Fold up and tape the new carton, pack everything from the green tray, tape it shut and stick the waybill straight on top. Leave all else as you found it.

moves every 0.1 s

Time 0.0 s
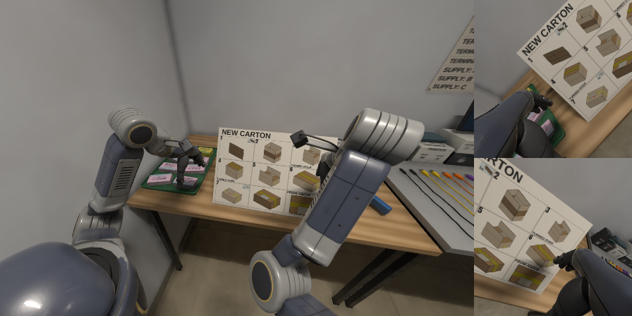C535 R556578328500600500539500592096t515488623i521606624m504606625r487607622l472604602e520593280 L462585347500600500462500408096t515512623i521394624m504394625r487393622l472396602e409596309 E523535

R501499499 L501499499
R501498499 L501498499
R501495498e500496500 L500495499e500496500
R500491498e500492499 L500490498e500491499
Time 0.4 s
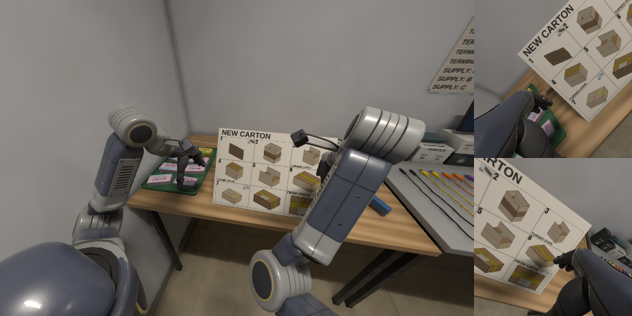C535 R556578328500600500539500592096t515488623i521606624m504606625r487607622l472604602e520593280 L462585347500600500462500408096t515512623i521394624m504394625r487393622l472396602e409596309 E523535

R500486499e500487499 L500486498e500487499
R500483499e500483500 L501482498e500484500
R501479499e500480501 L501479499e500480501
R501475498e501477502 L501475499e500477503
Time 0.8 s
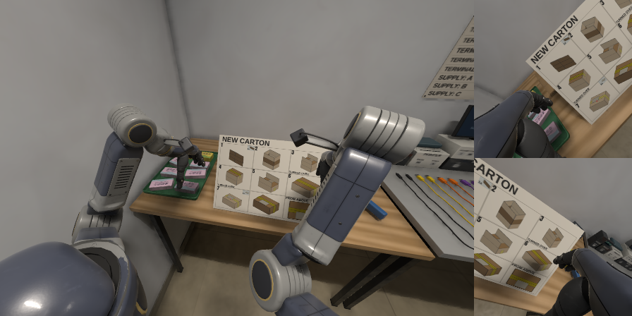C535 R556577328500600500539500592096t515488623i521606624m504606625r487607622l472604602e520594280 L462584347500600500462500408096t515512623i521394624m504394625r487393622l472396602e409596309 E523535

R501476498e501478502 L500476499e501478502
R500478499e500479501 L500477499e501479501
R500480499e500480500 L501479498e500480500
R500480498e500480500 L501480498e500480500
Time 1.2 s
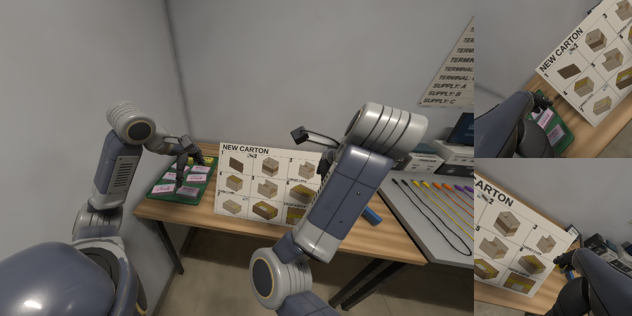C535 R556577328500600500539500592096t515488623i521606624m504606625r487607622l472604602e520593280 L462583347500600500462500408096t515512623i521394624m504394625r487393622l472396602e409595310 E523535

R501481498e500481500 L500481499e500482499
R501480499e500480500 L500480499e500481500
R501480499e500481500 L501480498e500481500
R500481498e500482500 L501480498e501482500
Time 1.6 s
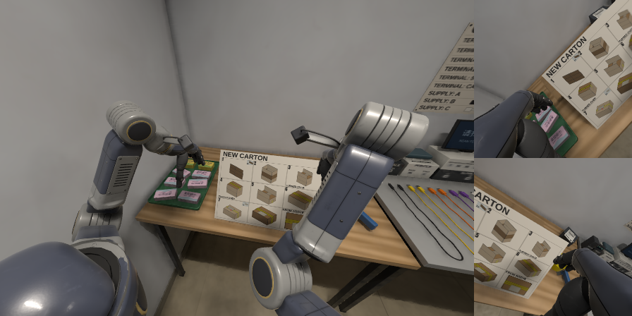C535 R556576328500600500539500592096t515488623i521606624m504606625r487607622l472604602e520592280 L462583347500600500462500408096t515512623i521394624m504394625r487393622l472396602e409595310 E523535

R500481498e500482499 L501481499e501482499
R501480498e500480500 L500479499e500480499
R501478499e500479500 L500477498e500479500
R501477499e500478501 L500477498e500478501
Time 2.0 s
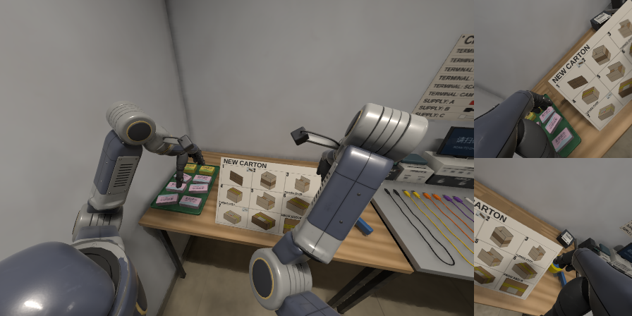C535 R556577328500600500539500592096t515488623i521606624m504606625r487607622l472604602e520593280 L462583347500600500462500408096t515512623i521394624m504394625r487393622l472396602e409595309 E523535

R501480498e500481500 L501481499e500481500
R500483498e500483499 L501482499e500483499
R500481499e500481499 L501480498e500481500
R501478499e500479500 L500478498e500480500
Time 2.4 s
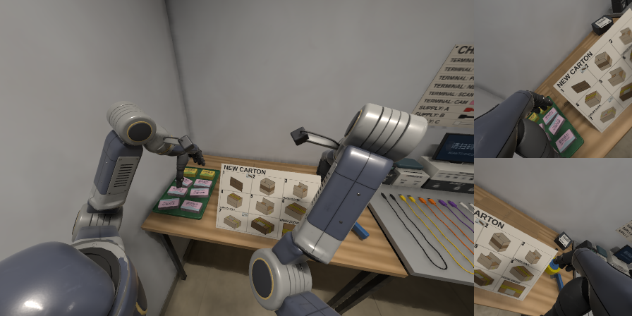C535 R556577328500600500539500592096t515488623i521606624m504606625r487607622l472604602e520593280 L462583347500600500462500408096t515512623i521394624m504394625r487393622l472396602e409595309 E523535

R501478498e501479500 L500478498e500480500
R501478498e501479500 L501478499e500479500
R501478498e500479500 L501478499e500479500
R500478498e500479500 L501478498e500479500
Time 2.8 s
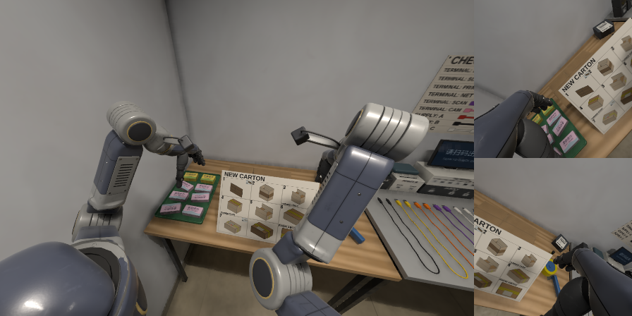C535 R556577328500600500539500592096t515488623i521606624m504606625r487607622l472604602e520593280 L462583347500600500462500408096t515512623i521394624m504394625r487393622l472396602e409595309 E523535

R500480499e500480500 L501479498e500481500
R500480499e500481500 L500480498e500481500
R501481498e500482500 L500481499e500482500
R501481498e500482500 L501481499e501482500
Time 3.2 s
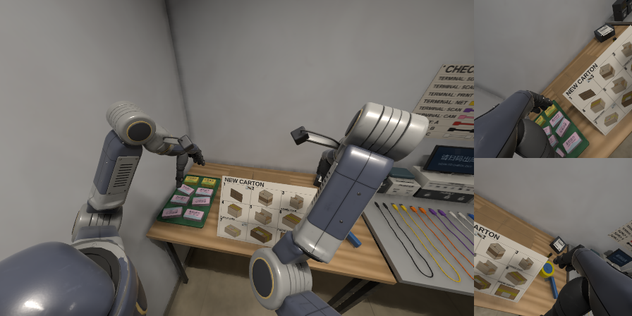C535 R556577328500600500539500592096t515488623i521606624m504606625r487607622l472604602e520593280 L462583347500600500462500408096t515512623i521394624m504394625r487393622l472396602e409595309 E523535

R501484498e500483498 L501483498e501484498
R501487498e499487497 L501486498e500487496
R501491498 L500491498e500492498
Le501497500
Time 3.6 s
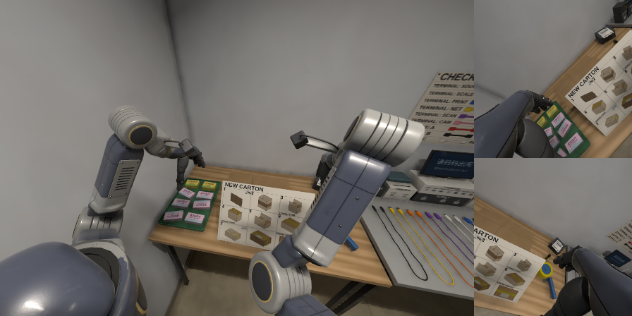C535 R556579328500600500539500592096t515488623i521606624m504606625r487607622l472604602e520593280 L462585347500600500462500408096t515512623i521394624m504394625r487393622l472396602e409596309 E523535

L501498499
hold
hold
hold
E499501
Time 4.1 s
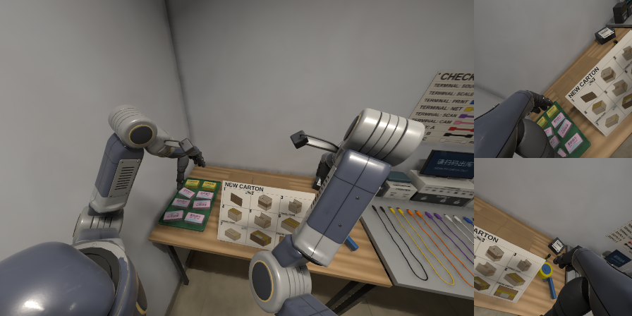C535 R556579328500600500539500592096t515488623i521606624m504606625r487607622l472604602e520593279 L462585347500600500462500408096t515512623i521394624m504394625r487393622l472396602e409596309 E523535

E487514
E463540
R500499499 E439566
E427578
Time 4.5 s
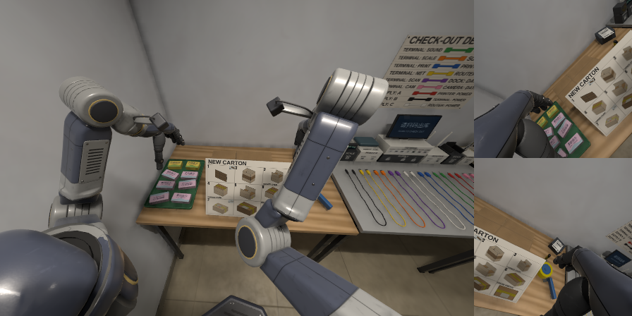C546 R539575338500600500523500597096t515488623i521606624m504606625r487607622l472604602e511589284 L443581341500600500478500403096t515512623i521394624m504394625r487393622l472396602e397592294 E514545

E437568
hold
hold
hold
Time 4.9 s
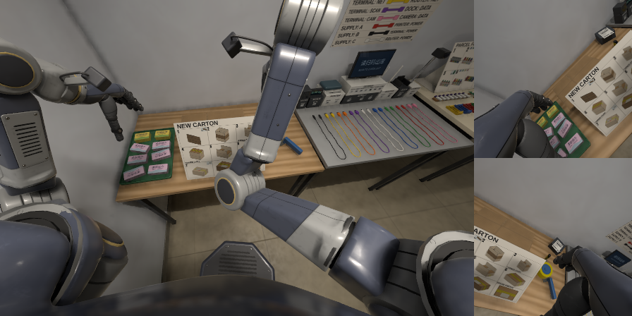C556 R519571345500600500505500600096t515488623i521606624m504606625r487607622l472604602e501585287 L424577331500600500495500400096t515512623i521394624m504394625r487393622l472396602e387588277 E504556

hold
hold
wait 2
R501511500504499497500e495511487 L510503508501501499500t500494501i500506501m500507500r500507500l500505503e497495498
R500524503509499494500e490523471 L520507519501502499500t500489501i500512501m500512500r500512500l500509505e494489498
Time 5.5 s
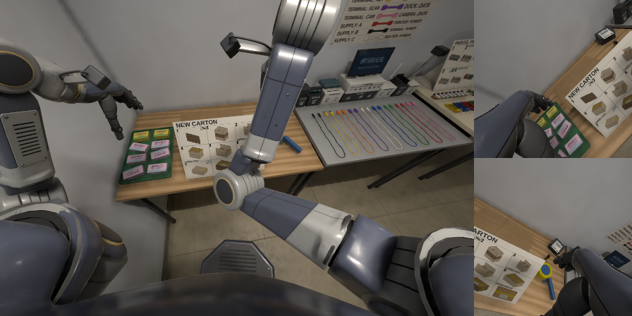C557 R519573346502600502505498600096t515488623i521606624m504606625r487607622l472604602e500587285 L425578333501600500495500400096t515511623i521396625m504395625r487395622l472396603e387587276 E503556

R500535504512498492500e495537462 L527513528501502499500t500488501i500513501m500512500r500512500l500509504e494484502
R502541504514497491500e510550462 L533518534502502498500t500487500i500512500m500512500r500512500l501510504e500488510
R504546505514495490500e526558462 L536521536501502498500t500488500i500511500m500512500r500512500l501508503e510498520
R508548505513493491500e539557462 L537523537t500488500i500511500m500512500r500512500l500511502e517504526
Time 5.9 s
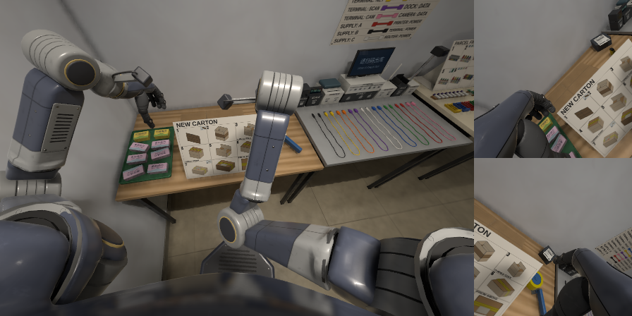C556 R520590349514597522498478598096t515488623i521606624m504606625r487607622l472604602e505608269 L438585347503600501491501400068t515495624i521413626m504411625r488411622l472409608e388582282 E503556

R513548502510491493500e548551465 L537525537t500488500i500511500m500512500r500512500l500508501e521505527
R515548499507489496500e550542468 L536525536500500500500t500494500i500502500m500501500r500505500l500506500e523504528
R516548498502488499500 L536523535499499501500t501482498i500508499m500504499r500505500l500505500e527503530
R515546497497487501500 L538522534499497501500t500498500i500502500m500503500r500502500e533503532
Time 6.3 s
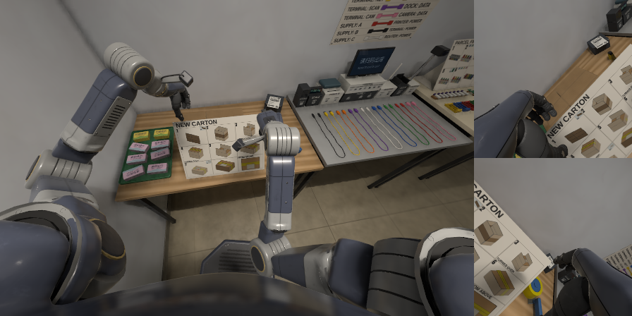C557 R525612350516593534481469593096t515488623i521606624m504606625r487607622l472604602e525626254 L453596364503600499492499400047t515482624i521421625m504419625r488421622l473419609e397584294 E503556

R516544494492486504500 L540521534499496502500t501488498i500510499m500507499
R517542491488486506500 L541520534500496502500t499506500i500499500m500502500
R517538490485489507500 L539523531501496502500t499505500
R515535489484491506500 L535528528501496501500t499507501
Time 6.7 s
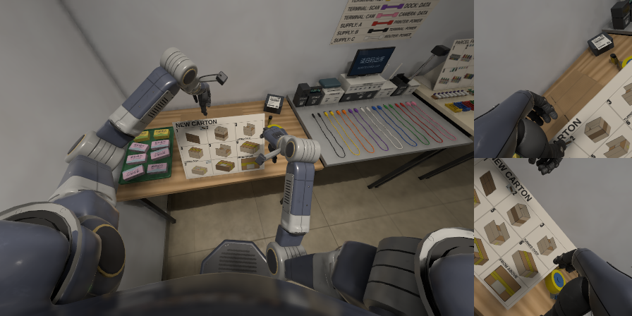C557 R531630347504598520464482592096t515488623i521606624m504606625r487607622l472604602e534630252 L470606379500600497497497400040t515480624i521425625m504424625r488423622l472421610e412583307 E503556

R512530490486494505500 L527528521
R509524492488497503500 L520524514501498500500
R504513495493499501500 L510514506
R501503497 L503504501
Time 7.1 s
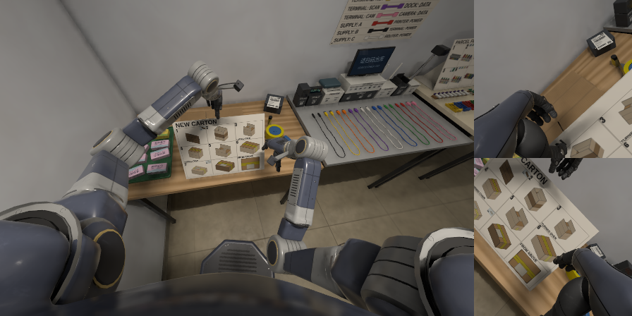C557 R535641343498600503459496591096t515488623i521606624m504606625r487607622l472604602e534630254 L478616386500600498501498400044t515483624i521424625m504424625r488423622l472421610e421585310 E503556

hold
hold
hold
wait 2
L501499498
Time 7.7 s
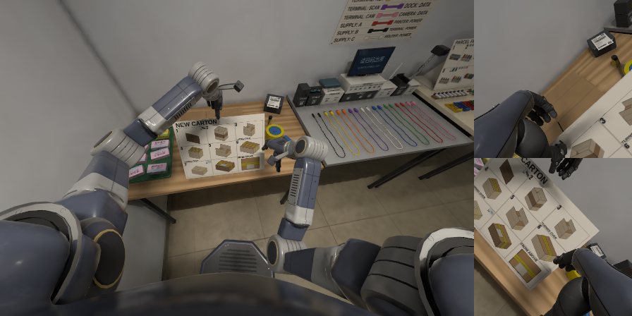C557 R535641343498600503459497591096t515488623i521606624m504606625r487607622l472604602e534630254 L478616386500600498501498400044t515483624i521424625m504424625r488423622l472421610e421585310 E503556

hold
hold
hold
L501511500499500500500e502501500
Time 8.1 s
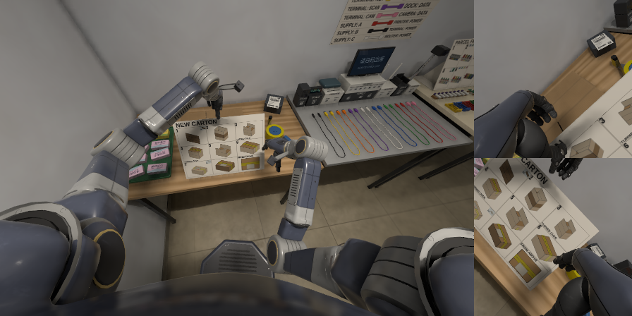C557 R535641343498600503459496591096t515488623i521606624m504606625r487607622l472604602e534630254 L479616386500600498501498400044t515483624i521424625m504424625r488423622l472421610e421585310 E503556

L501522502497500500500e504504499
L501523501e504506499
L501519500
L500515498
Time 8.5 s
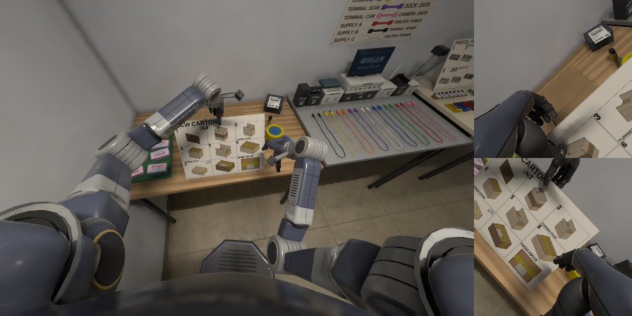C557 R535641343498600503459497591096t515488623i521606624m504606625r487607622l472604602e534630254 L479626387500600495500495400044t515483624i521424625m504424625r488423622l472421610e422588309 E503556

L500510498
L500504498
hold
hold
L500499499t500496500i500504500m500503500r500504500l500503500
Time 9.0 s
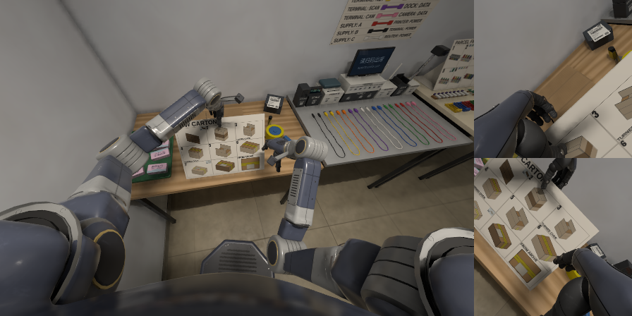C557 R535641343498600503459497591096t515488623i521606624m504606625r487607622l472604602e534630254 L479628387500600495501495400044t515482624i521424625m504424625r488423622l472421610e422590309 E503556

Lt500495500m500504500r500505500
Lt500495500i500504500m500504500r500505500l500503500
Lt500496500i500504500m500504500r500505500l500504500
Lt500496500i500504500m500504500r500505500
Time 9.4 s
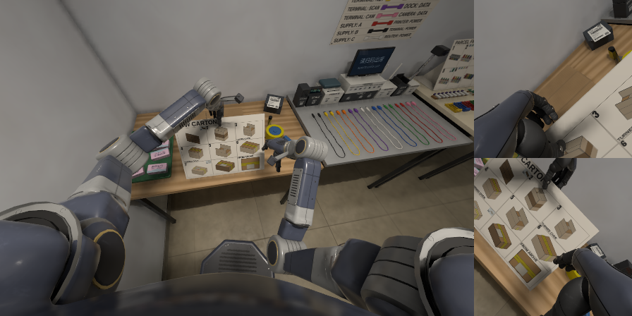C557 R535641343498600503459497591096t515488623i521606624m504606625r487607622l472604602e535630254 L479628387500600495501495400033t515477624i521429625m504429625r488430622l472426610e422590309 E503556

Li500504500m500504500r500505500l500504500
Lt500496500i500504500m500504500r500505500l500504500
Lt500496500i500504500m500504500r500505500l500505500
Lt500496500i500504500m500504500r500505500l500505500
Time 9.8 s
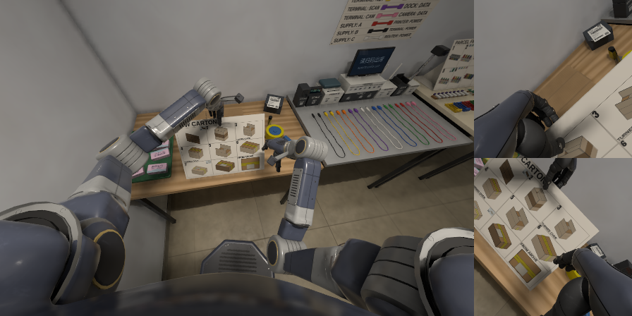C557 R535641343498600503459497591096t515488623i521606624m504606625r487607622l472604602e534630254 L479628387500600495501495400024t515473624i521434625m504434625r488436622l472431610e422590309 E503556

Lt500501500i500504500m500504500r500505500l500505500
Li500504500m500504500r500505500l500506500
Li500504500m500504500r500505500l500506500
Li500504500m500504500r500505500l500506500
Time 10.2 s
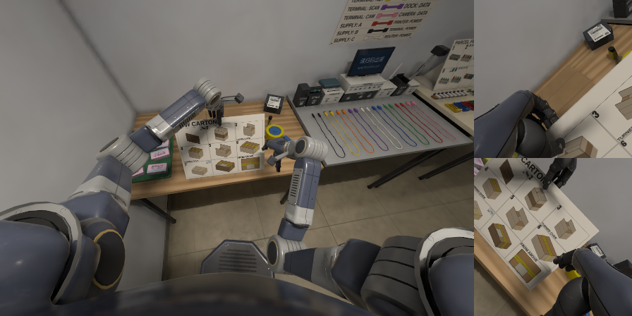C557 R535641343498600503459497591096t515488623i521606624m504606625r487607622l472604602e534630254 L479628387500600495501495400020t515474624i521439625m504439625r488442622l472438610e422590309 E503556

Li500504500m500504500r500505500l501506500
Li500504500m500504500r500505500l501506500
Li500505500m500504500r500505500l500506500
Li500505500m500504500
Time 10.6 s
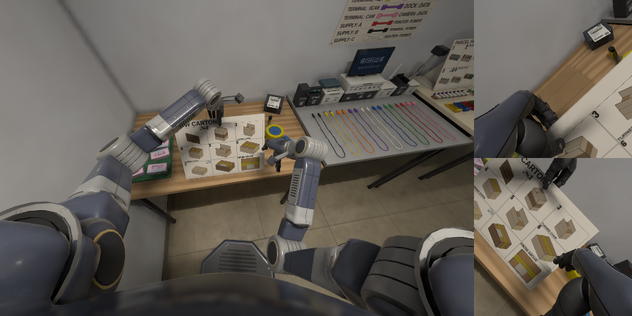C557 R535641343498600503459497591096t515488623i521606624m504606625r487607622l472604602e534630254 L479628387500600495501495400016t515474624i521444625m504444625r488448622l472446610e422590309 E503556

Li500505500m500504500
Li500505500m500504500
Lt500496500i500501500m500499500
Lt501485497i500505498m500502499
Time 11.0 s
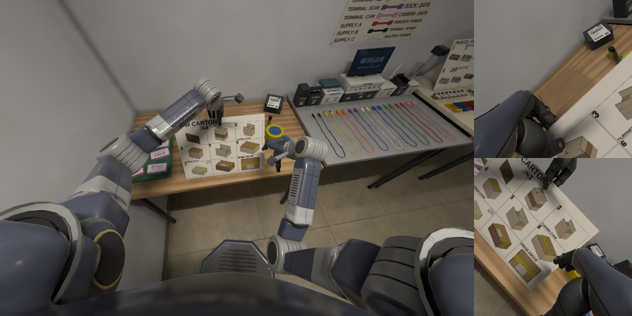C557 R535641343498600503459497591096t515488623i521606624m504606625r487607622l472604602e534630254 L479628387500600495501495400011t515473624i521449625m504446625r488449622l472447610e422590309 E503556

Lt500493500i500501500m500503500
Lt501492498i500504499m500502500r500504500l501504500
Lt500495499i499505498
Lt501491498i499510497m500502499
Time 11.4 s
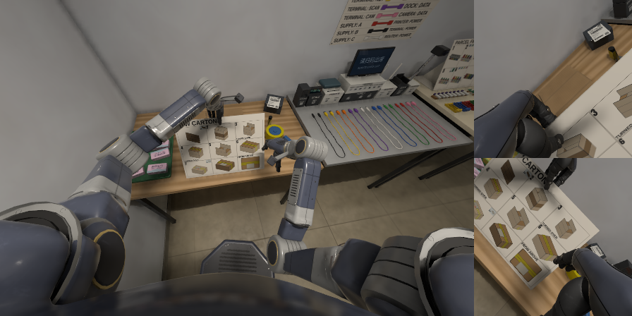C557 R535641343498600503459497591096t515488623i521606624m504606625r487607622l472604602e534630254 L479628387500600495501495400004t515468624i521450625m504449625r488452622l473450610e422590309 E503556

Lt501490497m500503499
L500499498t501488497
L501497493i499510496
L502494487t501487496i499512495
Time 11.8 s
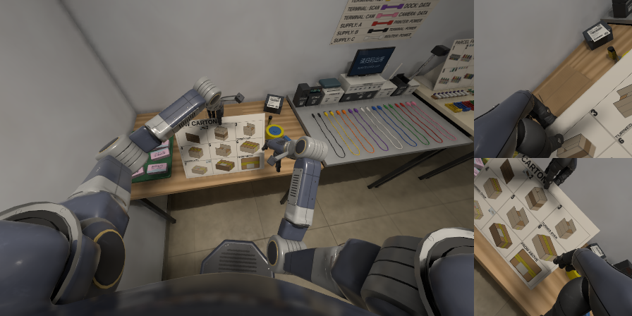C557 R535641343498600503459497591096t515488623i521606624m504606625r487607622l472604602e534630254 L479627385500600495501495400002t515468624i521450625m504452624r488453622l473451610e422590309 E503556

L504491479t501486496m500501500
L505488471t501484495
L505486465t501483495i498510496m500502499
L505485463500500500500t501482494i498511495m500503499e491502495
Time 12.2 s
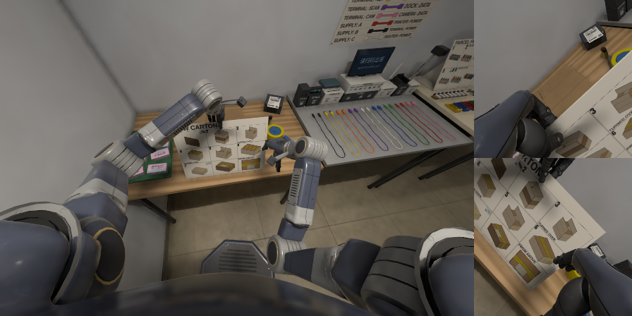C557 R535641343498600503459497591096t515488623i521606624m504606625r487607622l472604602e535630254 L481622372500600495501495400000t515465624i522451625m504452624r488453622l473451610e419592306 E503556

L505486468t501482494i497513494e493499497
L504487476t502481493i497514493m501504498e496498499
L502488487t502480493i498514494m501505498r501503498
L501490495t504478492r501505497
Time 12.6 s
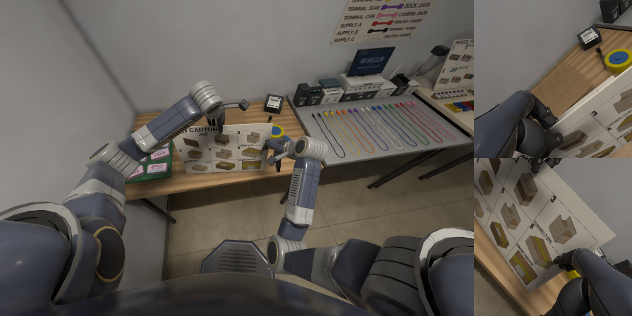C557 R535641343498600503459497591096t515488623i521606624m504606625r487607622l472604602e534630254 L482618364500600495501495400000t515465624i521452625m505452624r488453622l473451610e417591305 E503556

L501493498
Lt503476490i499515493m500506497r500503499
Lt503474490
Lt503473489i499516492
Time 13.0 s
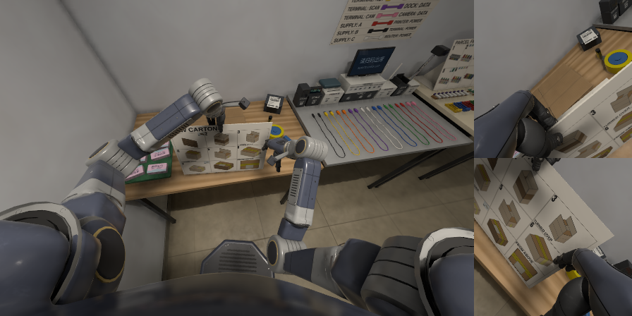C557 R535641343498600503459497591096t515488623i521606624m504606625r487607622l472604602e534630254 L482617364500600495501495400000t515465624i520453625m504453624r487454621l473451610e417591305 E503556

L500497499t504472488m500506497
L501493499t504471487i498517491m500506496
L500487499
L496479499t504470487i497519491m502507496r501503498
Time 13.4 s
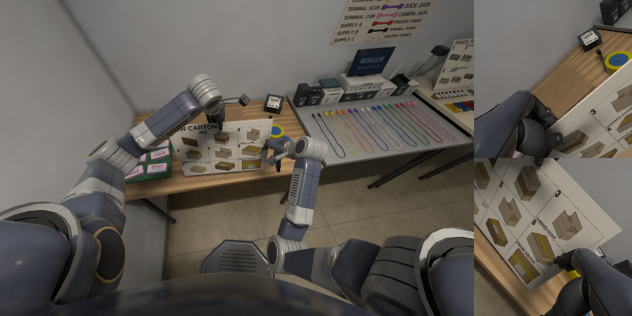C557 R535641343498600503459497591096t515488623i521606624m504606625r487607622l472604602e534630254 L482613364500600495501495400000t515465624i522452625m503453624r487454622l473451610e417590306 E503556

L491474498t504469486m502507496
L479476498t504468485i496520490m502508496
L467481497500499500500t504467484m500508495e479494491
L456486496500498500500t504466483i497520489e472497484
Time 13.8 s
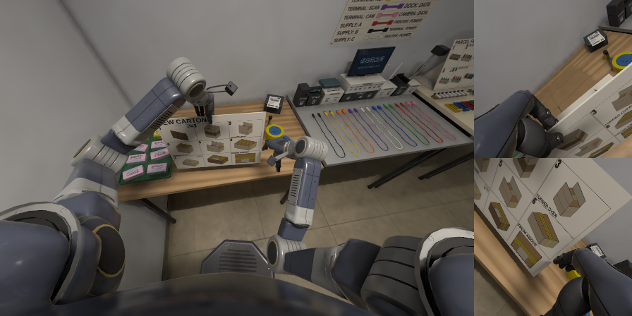C557 R535641343498600503459497591096t515488623i521606624m504606625r487607622l472604602e534630254 L471604363500600495502495400000t516465624i522453625m505453624r487454621l473451610e411586305 E503556

L449490496500498500500e469501478
L445494495500498500500t504464482i497521489m501509495e469504473
L444495495500498500500t504464481i497523487e471505471
L447495495500498500500e476505472
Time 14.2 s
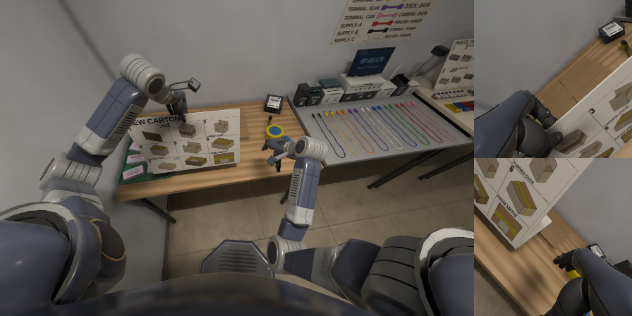C557 R535641343498600503459497591096t515488623i521606624m504606625r487607622l472604602e535630254 L447602361501600496505495400000t516464624i521452625m506453624r488455621l473451610e398588293 E503556

L452496494t504462480i497525487m499510494e481504475
L461496496500499500500e485502480
L471497497500498501500
L485497498
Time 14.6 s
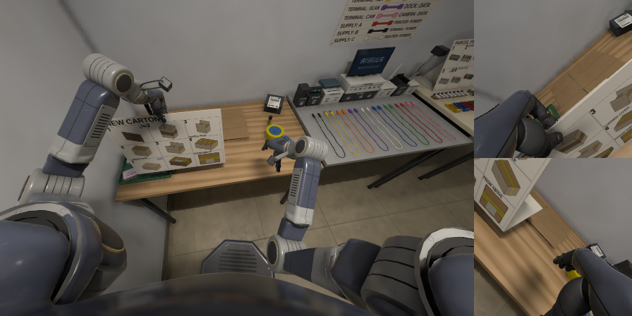C557 R535641343498600503459497591096t515488623i521606624m504606625r487607622l472604602e535630255 L431601360501600495507495400000t516464624i521452625m506453624r488454621l473451610e392589284 E503556

L496498499
hold
hold
Lt504462479m499511493
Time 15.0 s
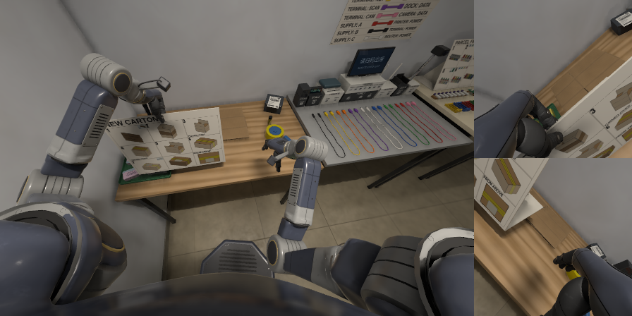C557 R535641343498600503459497591096t515488623i521606624m504606625r487607622l472604602e535630254 L430601360500600495507495400000t516464624i521452625m506453624r488454621l473451610e391589283 E503556

hold
L501498498
hold
L502498498
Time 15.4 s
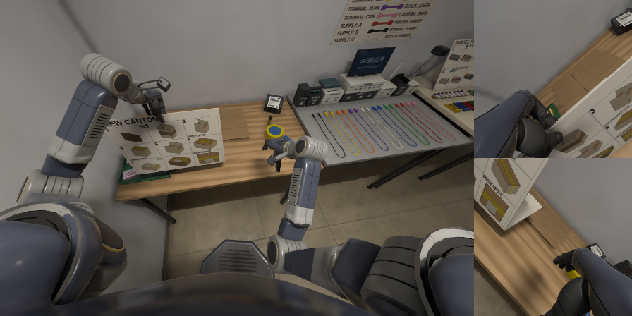C557 R535641343498600503459497591096t515488623i521606624m504606625r487607622l472604602e535630254 L430601360500600495507495400000t516464624i521452625m505453624r488454621l473451610e391589283 E503556

hold
hold
hold
Rt505503501i500503499m500501500
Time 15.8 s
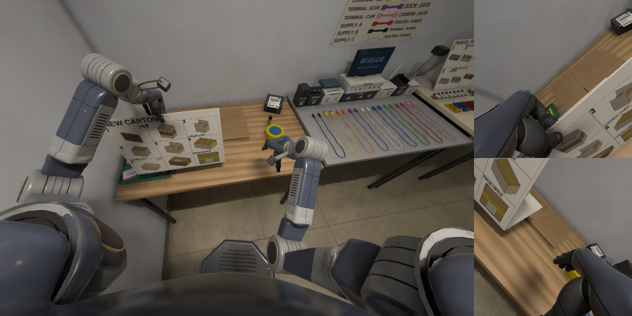C557 R535641343498600503459497591096t515488623i521606624m504606625r487607622l472604602e535630254 L431601360500600495507495400000t516464624i521452625m505453624r488454621l473451610e391589283 E503556

Rt534524502i501513494m500508499r500503499
Rt557554489i503522488m500522495r499512496l498504497
Rt553580469i505532477m500535486r497525488l494507495
Rt516589453i505526479m500532484r496528484l491513489
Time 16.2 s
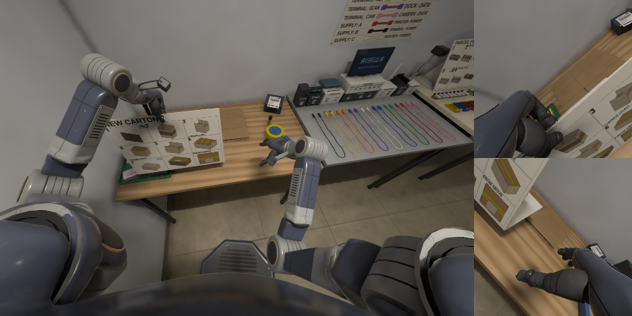C557 R535641343498600503459497591068t578551606i525633608m504635617r486625614l469607601e535630254 L431601360500600495507495400000t516464624i521452625m505453624r488454621l473451610e391589283 E503556

Rt486567461m501520486r497520486l490516486
Rt478537478i501504495m501510491r498510491l493511489
Rt487512493i500503496m500507493r499506493l496506493
Rt493504499r499506493l499503496 Lr501501500
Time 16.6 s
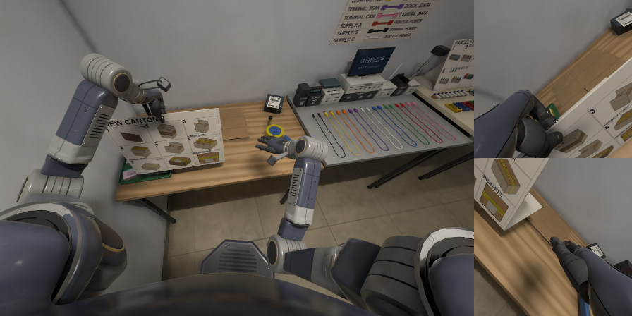C557 R535641343498600503459497591030t559602575i527643598m504652604r483641601l461618591e535630254 L430601360500600495507495400000t516464624i521452625m505453624r488454621l473451610e391589283 E503556

Rt496502499i500502498m500503497l499505494 B503501499
B510502494
Rl499504495 B520504488
B531507482
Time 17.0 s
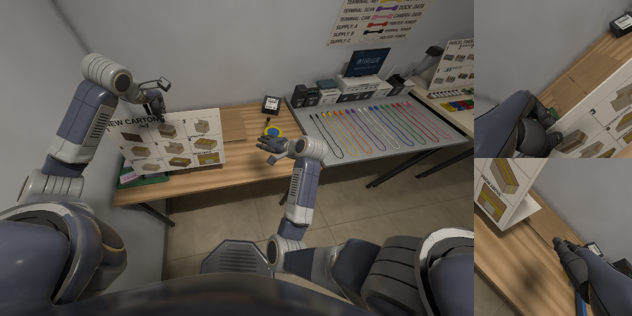C556 R535641344498600503459496591030t555604574i527644597m504653602r483645597l461621588e535630255 L430600361500600496507496400000t516464624i521452625m505453624r488454622l473451610e391589283 E503556

B540509478
B546510474
B550510472
B551510471
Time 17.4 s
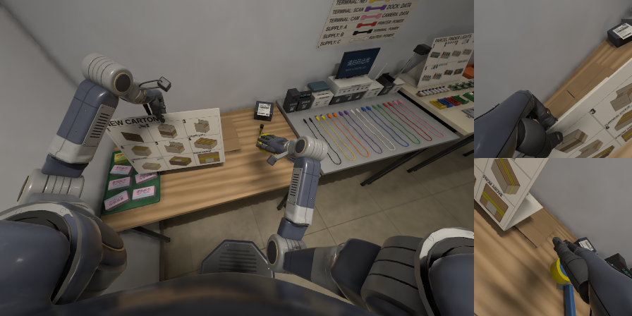C557 R535641343498600503459497591030t555604574i527644597m505653602r483645597l461621588e535629252 L431601360500600495507495400000t516464624i521452625m505453624r488454622l473451610e392589279 E503556

B550510472
B546510473
B541508477
B533507482
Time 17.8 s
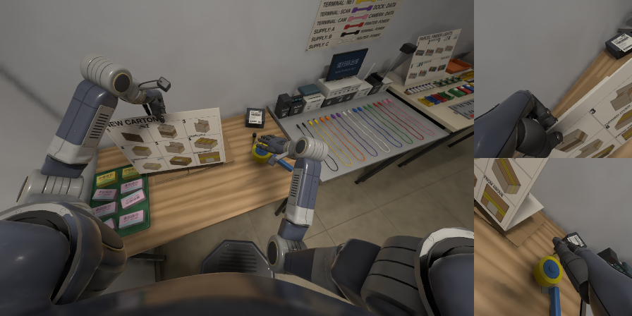C557 R535641342498600503459497591030t555604574i527644597m504653602r483645597l461621588e535630252 L431601359500600495507495400000t516464624i521452625m505453624r488454622l473451610e391589279 E503556

B523505487
B512503492
hold
hold
